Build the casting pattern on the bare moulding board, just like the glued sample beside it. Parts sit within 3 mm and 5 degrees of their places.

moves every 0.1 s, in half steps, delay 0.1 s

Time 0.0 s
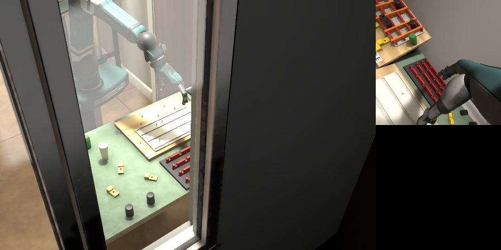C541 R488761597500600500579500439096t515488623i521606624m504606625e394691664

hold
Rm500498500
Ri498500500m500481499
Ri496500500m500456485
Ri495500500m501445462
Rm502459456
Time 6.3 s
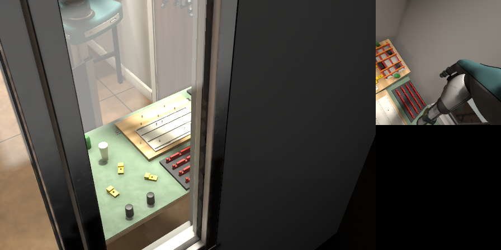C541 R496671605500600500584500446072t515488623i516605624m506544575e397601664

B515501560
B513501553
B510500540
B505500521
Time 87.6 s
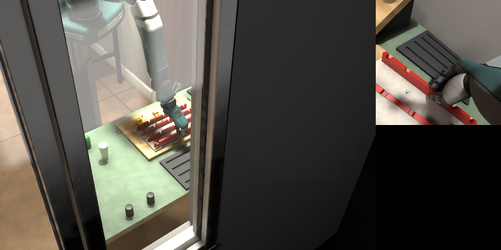C541 R493802587496598521560519422003t515537624i524556625m506555625e455661615

R504504499
R503504500
R501504501500498500500
R503502500499496501500
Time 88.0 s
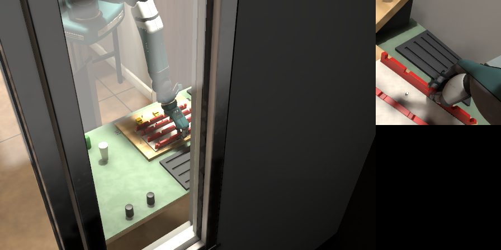C541 R494803587497598521560519422003t515537624i524556625m506555625e456663614

R503502500497496500500
R503502500497496500500
R500502503493498493500
R497502506486500486500
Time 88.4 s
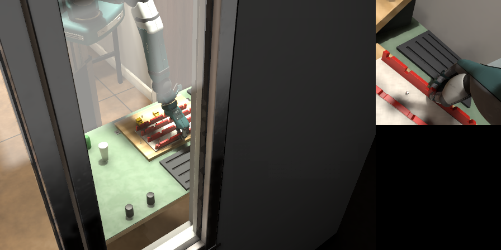C541 R495803587496598519562517423003t515537624i524556625m506555625e456663614

R493504510481500479500
R490504510479500476500
R493502507483502480500
R496502504491502489500
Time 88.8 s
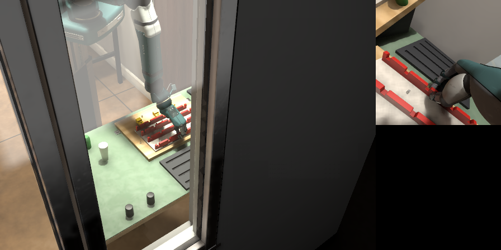C541 R493804588512599505563496422003t515537624i524556625m506555625e457666614

hold
hold
hold
Rt500505498i500497499m500497499
R500500500t501500500i500500501m500499500
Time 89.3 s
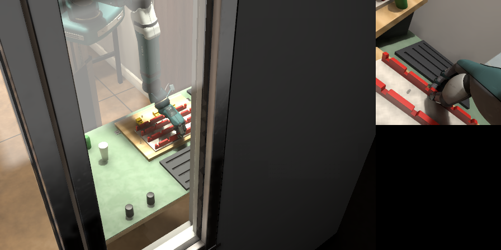C541 R493804588514599504562494422003t515537624i524556625m506555625e457666614

Rt500498500i500502500m500502500
Rt500496500i500504500m500505500
Rt500493500i500508500m500509500
Ri500507500
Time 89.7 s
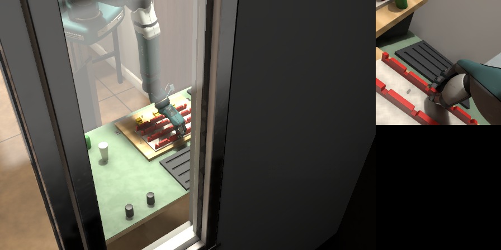C541 R493804588514599504562494422008t515534624i524558625m506557625e457666614

Rt500497500i500504500m500504500
hold
R500488500
R500470500
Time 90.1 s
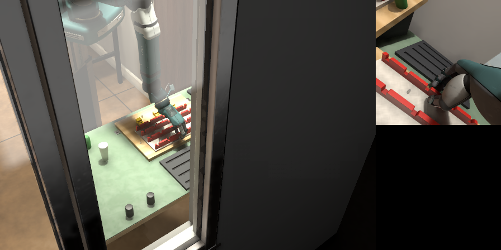C541 R493804588514599504562494422020t515529624i524564626m506564625e457666614

R503460511499492504500
R510462527496480513500
R514472540494470517500
R517484542493468518500
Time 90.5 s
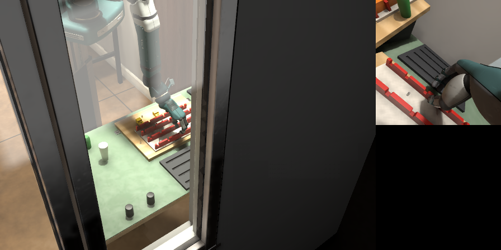C541 R494797590510599503567496426020t515529624i524564626m506564625e456659617

R517492545492468517500
R517494545493468516500
R517496545493466516500
R517500545493466516500
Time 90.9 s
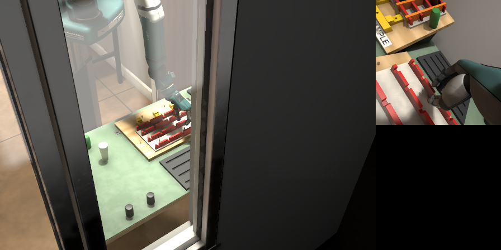C541 R497794599497600498583501444020t515529624i524564626m506564625e459655623

R517500545493466516500
R517500545493466516500
R517500545493466516500
R516500544493466516500
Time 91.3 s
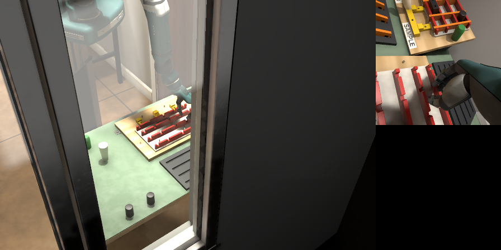C541 R499794608487599490594509467020t515529624i524564626m506564625e462653629

R516500544494466514500
R516500547493466513500
R514500545493466513500
R514500545493466513500
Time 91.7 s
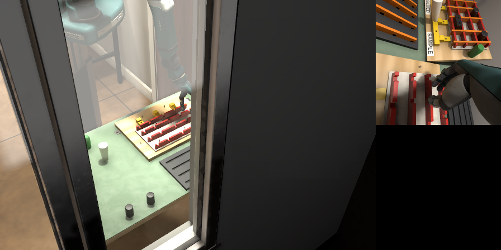C541 R502794617481596481598518490020t515529624i524564626m506564625e465652635

R514500545493466513500
R514500545493466513500
R513500544494466511500
R513500544493464510500
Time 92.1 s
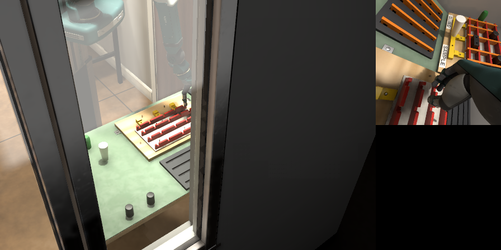C541 R505794626478593470595527514020t515529624i524564626m506564625e468651642

R513502544493464510500
R513502544494466511500
R512500540494470511500
R510500532496474507500
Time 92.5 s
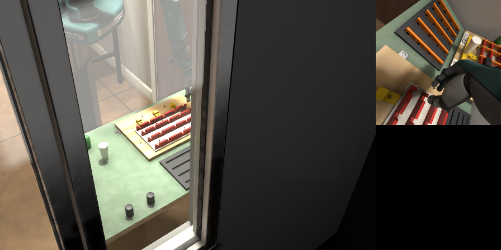C541 R508794635480589459585537539020t515529624i524564626m506564625e471652650

R506500523496482504500
hold
hold
hold
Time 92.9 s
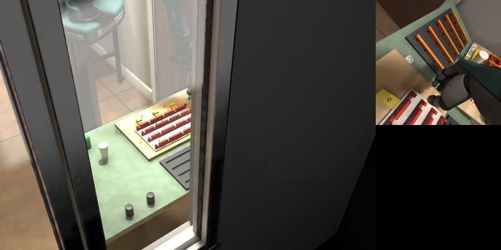C541 R509794638483588455579540547020t515529624i524564626m506564625e471652652

Rt501492500i498496499m499496499
hold
Rt500492500i498496499
Rt499492500i499496499m499496499
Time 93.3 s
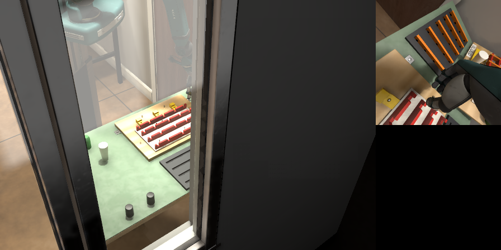C541 R509794639482588455579540547023t516523624i522561625m505561625e471652652

hold
Ri500497499m499496499
Ri500497499m500496499
Ri500497499m500496499
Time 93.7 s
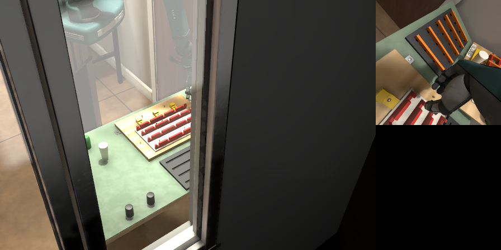C541 R509794639482588455579540547025t515516624i522557624m504557624e471652652

Ri500497500m500496499
Ri500497500m500496499
R500500500500500500500i499497499m500497499
Ri499496498
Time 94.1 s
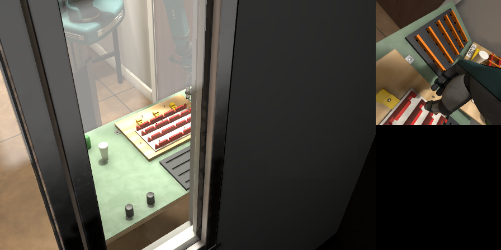C541 R509794639482588455579540547021t515516624i521553623m504552622e471652652

R504500504i499496499m500499500
R520500520503500500500
R540500539t500499500i500497499
R558500560504498499500
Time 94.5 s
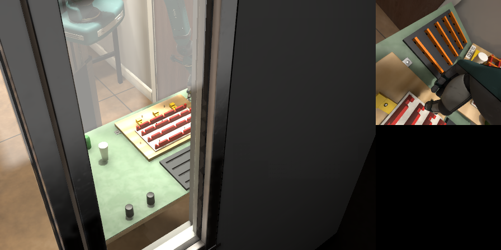C541 R513794643482588456579539547019t515516624i520549622m504550622e472653655

R571498573506498497500
R577498579507498496500
R578498580507500496500
R578500583507500496500
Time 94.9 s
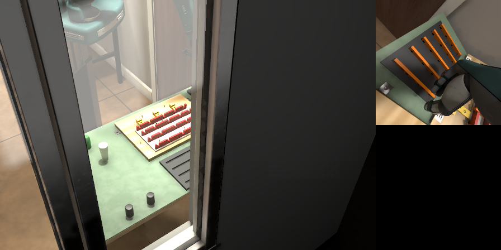C541 R526794656484590459579536549019t515515624i521547621m504550622e475656662

R578500583507502496500
R578500583508502497500
R578498583507504499500
R577498582508504497500
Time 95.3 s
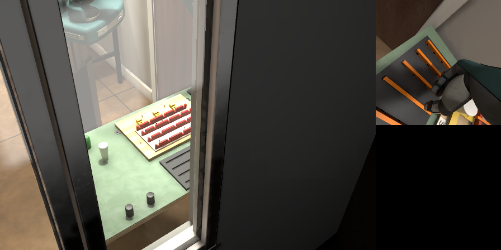C541 R543794674485592464580532550019t515515624i521547621m504550622e477663672

R578502580507504496500
R577512579508506497500
R573522574507506499500
R553536555506504497500
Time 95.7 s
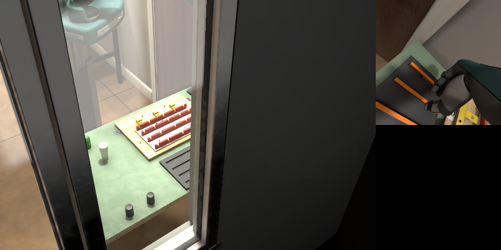C541 R559796691484594470583529548019t515515624i521547621m504550622e479676680

R528544531
R511532514
hold
hold
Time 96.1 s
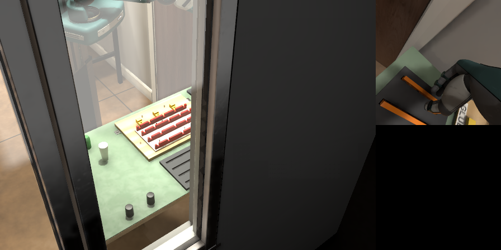C541 R565802697485595472583528548019t515515624i521547621m504550622e479693683

hold
R503522500t500501500
R504542501
R499544499
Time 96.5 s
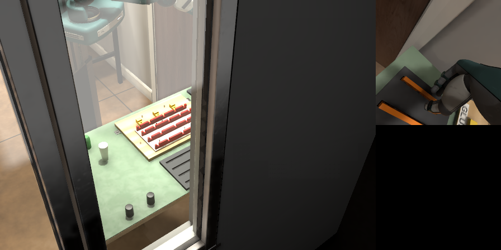C541 R565807697485595472583527548018t515515624i521547621m504550622e478700683

R497528497
R497514497501502499500
hold
R499502499500500500500i500501501
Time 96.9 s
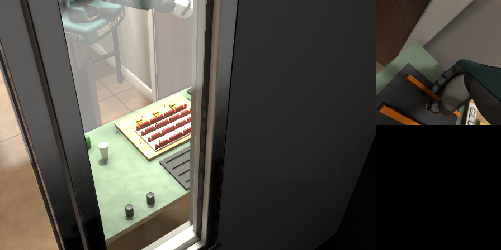C541 R565811697485595472584527547017t515516624i520546620m504550622e478704683

Ri500502502
Rt500512500m500496496
Rt500520500i500496496
Rt500517500i500498497
Rt500512500
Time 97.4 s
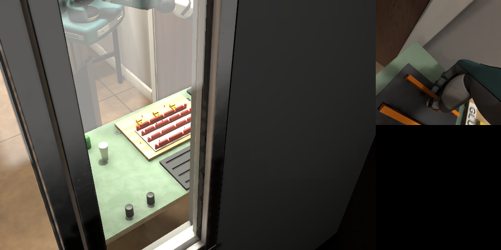C541 R565811697485595472584527547004t515527625i521545620m504547619e478704683

Rt501518498i500496496m501498499
R500500500t502523495i499493494m501496497
R500500500t503528492i499490493m501493496
Rt504531488i499486490m500491495
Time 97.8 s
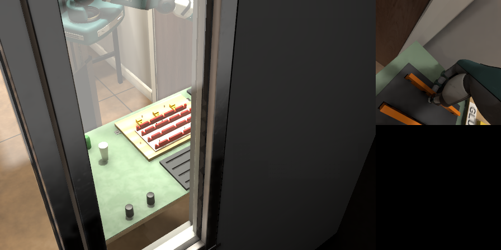C541 R565811697485595472584527547002t514530626i520546618m505549619e478704683

Rt504530487i500484488m499489493
Rt504528488i498484488m499486491
hold
hold
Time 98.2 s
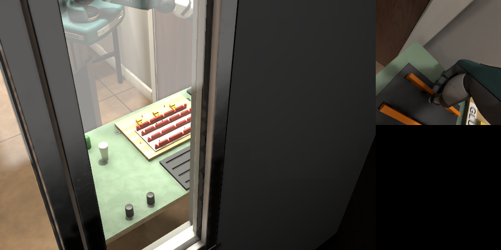C541 R565811697485595472584527547002t514530626i521545617m505548619e478704683

R500480500t501506499i499498500m500499499
R499456499t501504500i500499500
R499426496
R496404493
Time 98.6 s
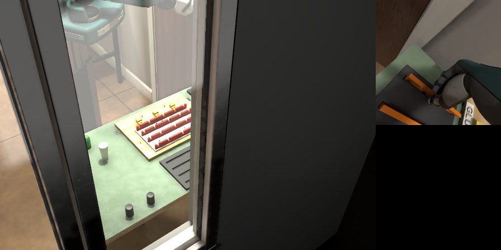C541 R565805697485595472584527548004t514527626i521545617m504548619e479693683

R491392489499498501500t500506499
R484390482m500499500
R473396470497498503500
R459408456496496504500
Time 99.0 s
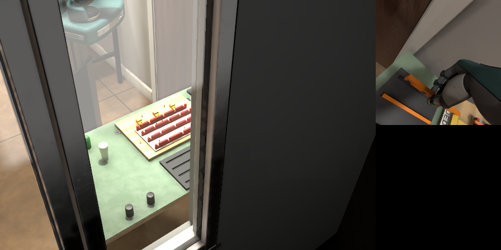C541 R563785695486595471583527548004t514527626i521545617m504548619e479674682

R443436438494496506500
R433464423493496507500
R426488416493496507500
R424498414493496507500
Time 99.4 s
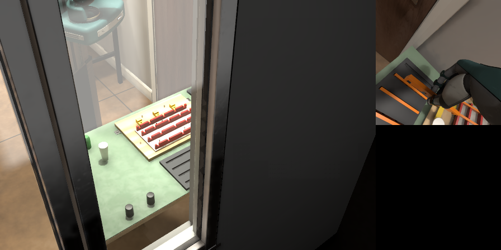C541 R550771680484593466581531549004t514527626i521545617m504548619e472650675

R423500413493496507500
R424500411493496507500
R426500413493498507500
R423500413494500509500
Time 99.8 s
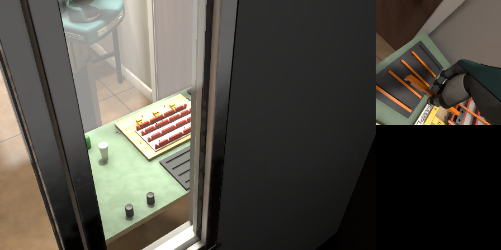C541 R536771665482591462579536550004t514527626i521545617m504548619e469644668

R423502413494500509500
R424502411494500509500
R424500411496502507500
R424500411496502507500
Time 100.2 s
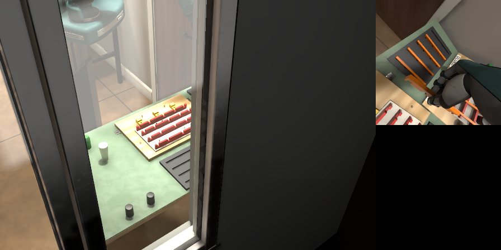C541 R518771644477588458576543548004t514527626i521545617m504548619e463636656

R424500411496504507500
R424502411497504509500
R424502411497506509500
R426510413499506507500
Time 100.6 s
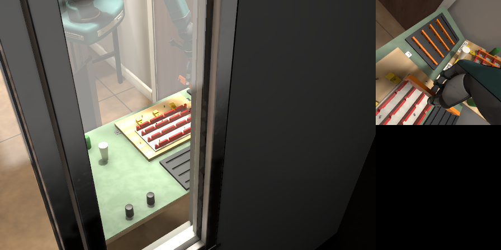C541 R504771628473586456576547545004t514527626i521545617m504548619e459634648

R430532420499506507500
R439558431500506506500
R457584449499504504500
R474598469
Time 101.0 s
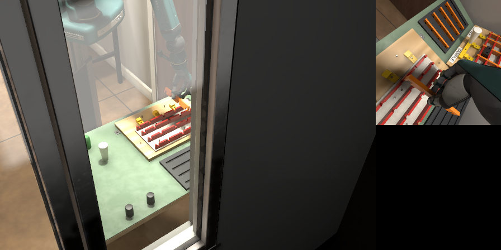C541 R489780611466584457575552541004t514527626i521545617m504548619e458641634

R487590485500502500500
R496570493
R499538499
hold
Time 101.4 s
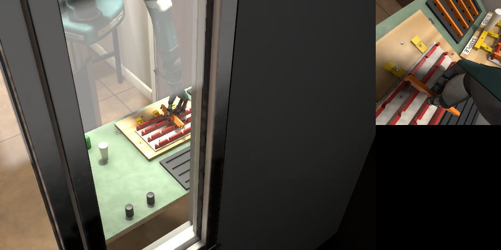C541 R486796608465583457575552540004t514527626i521545617m504548619e462652629

R501500501
hold
hold
R500500500
R499502501499500499500
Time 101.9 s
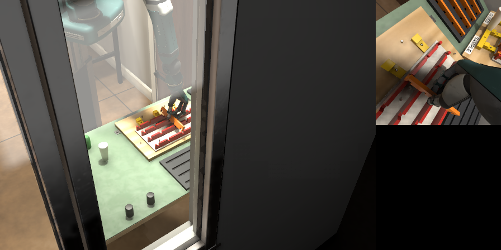C541 R486798608465583457575552540004t514527626i521545617m504548619e463654629

R499508501497498497500
R499512501497498497500
R499516501
R500516500499500499500
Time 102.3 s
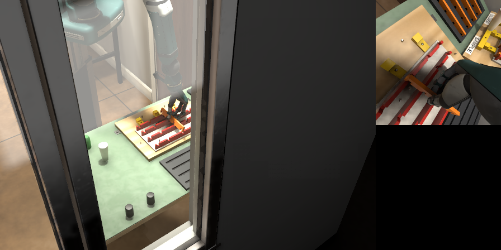C541 R486799608467583456576552540004t514527626i521545617m504548619e463655629

R500514500
R500512500
R501512501
R501510501
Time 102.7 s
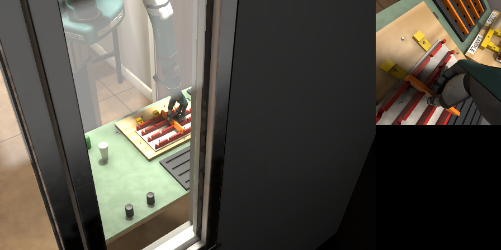C541 R486802608467583455576551540004t514527626i521545617m504548619e464658628

R503506503
R503502503
R503502503500498500500
R503504503
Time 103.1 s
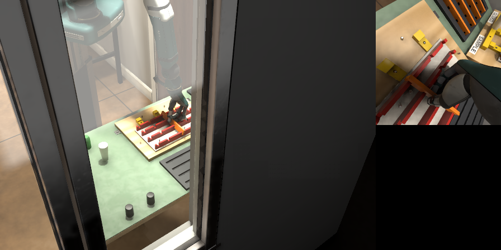C541 R487804608467583455576551540004t514527626i521545617m504548619e465659628

R501504501
R500504500
R499506499
R499508499
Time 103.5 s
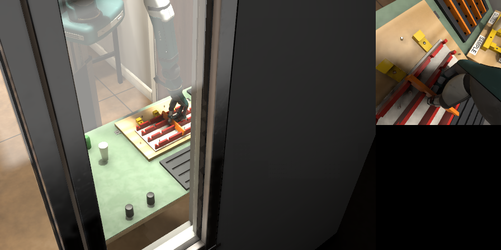C541 R487804609468583455576551540004t514527626i521544617m504547619e465660629

hold
R499506499
R499506499t500507499
hold
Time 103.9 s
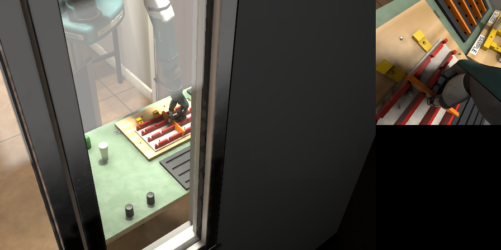C541 R487805609468583455576551540004t514526626i521543617m504547619e465660629

hold
Rt501498499i500502501m500502502
Rt504496500
Rt506496500i501503502m500502502
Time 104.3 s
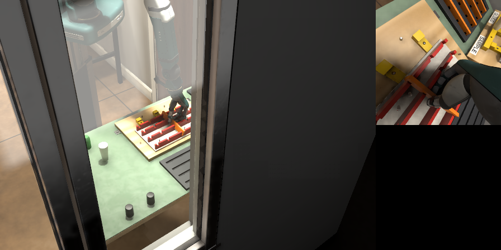C541 R487805609468583455576551540006t514524626i521543617m504548620e465660629

Rt506493500m500502501
Rt501494500
Rt497494500i501502501m500501501
R496502499t496494500i500501501
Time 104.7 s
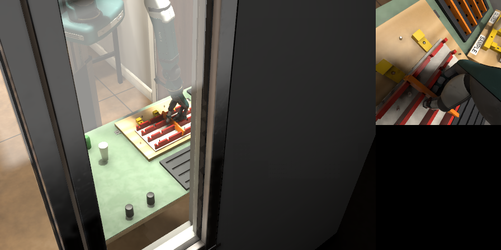C541 R488805609468583455576551540015t519517626i522545618m504550621e466660629

Ri500500501
Rt498496499i500499500
Rt499497499i500499500
Rt499496499
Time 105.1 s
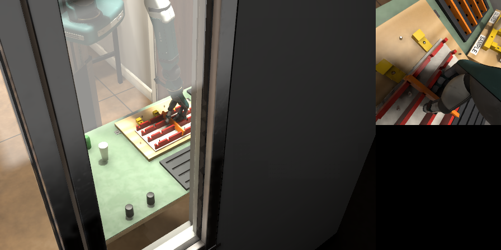C541 R488805609468583455576551540021t515512626i522545619m504550622e466661629

Rt499495499i500501501
Rt499495499i500502501
R499502501t499494499i500503502
R503500503i501504502
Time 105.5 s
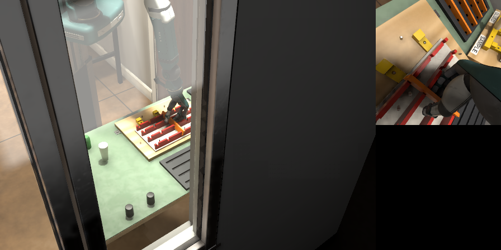C541 R487805609467583455576551540027t514506625i521545620m504550622e465661629

R504492504500498500500t500498500
R504484504
R503484503500498500500t500501500i501500500
R501488499t500501500i500498499
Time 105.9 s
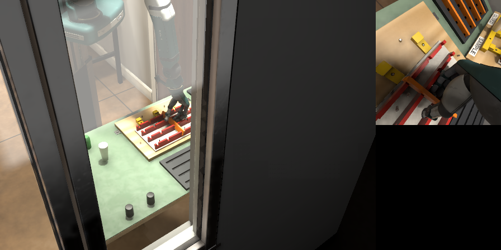C541 R488803610468583455576551541031t514503624i523549621m504550622e465659630

R497492497500500500500
R494496494500502500500
R491500494t500503500
R491502494500502500500t500507500
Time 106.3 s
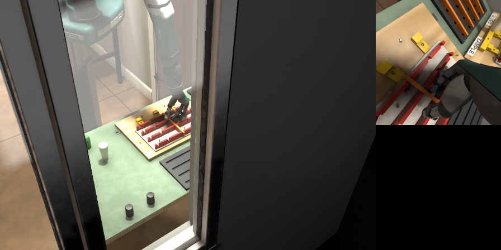C541 R487802609468583455576551540029t514504624i522547621m504550622e465657629

hold
R500498500t501506500
Rt501504500i499499500
Rt501503500
